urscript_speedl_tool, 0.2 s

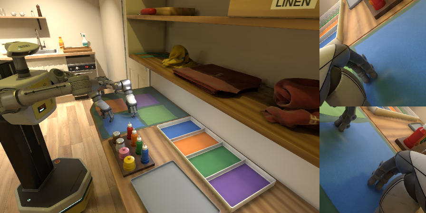R -374 683 1112, 1 100 0, 83 -1 -56, 58, tips 12 13 134, 26 87 135, 7 88 135, -11 44 71. L -211 683 1190, 1 100 -1, -54 1 84, 59, tips 12 -13 133, 26 -87 135, 6 -88 135, -11 -43 72. Base. Camera 699, 1 46 89, 100 -2 0

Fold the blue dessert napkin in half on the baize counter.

speedl(in_tool([0.000, 0.000, 0.000, 0.00, 0.00, 0.00]), a=5) # right
rq_move(158) # right
set_thumb([0.008, 0.034, 0.000]) # right
set_index([0.000, -0.036, 0.000]) # right
set_middle([0.000, -0.035, 0.000]) # right
set_ring([0.000, 0.000, 0.000]) # right
speedl(in_tool([-0.001, 0.001, -0.001, 0.00, 0.00, 0.00]), a=5) # left
rq_move(158) # left
set_thumb([0.005, -0.030, 0.003]) # left
set_index([0.000, 0.033, 0.000]) # left
set_middle([0.000, 0.033, 0.000]) # left
set_ring([0.000, 0.000, 0.000]) # left
set_base([0.000, 0.000, 0.00])
